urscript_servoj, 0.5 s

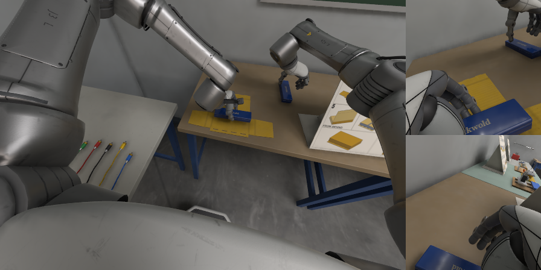R joints 81 33 -70 47 -137 93 -57, 833 -259 65, 32 -5 -95, 3 -100 6, 64, tips 12 11 134, 25 90 135, 6 91 135, -11 92 131. L joints 108 39 -112 114 -140 47 -43, 581 -11 46, 6 -37 -93, -100 -2 -6, 40, tips 14 -20 134, 25 -76 135, 6 -76 135, -11 -76 131. Torso joints 673. Base. Camera 127 16 510, 55 13 -83, 23 -97 0
servoj([1.4181, 0.5728, -1.2196, 0.8255, -2.3934, 1.6289, -0.9913]) # right
rq_move(99) # right
set_thumb([0.012, 0.011, 0.134]) # right
set_index([0.025, 0.090, 0.135]) # right
set_middle([0.006, 0.091, 0.135]) # right
set_ring([-0.011, 0.092, 0.131]) # right
servoj([1.8784, 0.6725, -1.9578, 1.9900, -2.4513, 0.8249, -0.7587]) # left
rq_move(157) # left
set_thumb([0.014, -0.020, 0.134]) # left
set_index([0.025, -0.076, 0.135]) # left
set_middle([0.006, -0.076, 0.135]) # left
set_ring([-0.011, -0.076, 0.131]) # left
set_torso([0.673])
set_base([0.000, 0.000, 0.0000])

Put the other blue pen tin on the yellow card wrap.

servoj([1.4012, 0.5607, -1.2252, 0.8018, -2.4107, 1.5967, -0.9909]) # right
rq_move(98) # right
set_thumb([0.013, 0.011, 0.134]) # right
set_middle([0.006, 0.090, 0.135]) # right
servoj([1.8787, 0.6732, -1.9580, 1.9911, -2.4510, 0.8244, -0.7588]) # left
rq_move(193) # left
set_thumb([0.009, -0.043, 0.129]) # left
set_index([0.024, -0.066, 0.132]) # left
set_middle([0.006, -0.070, 0.133]) # left
set_ring([-0.011, -0.072, 0.130]) # left
set_base([0.000, 0.000, 0.0002])
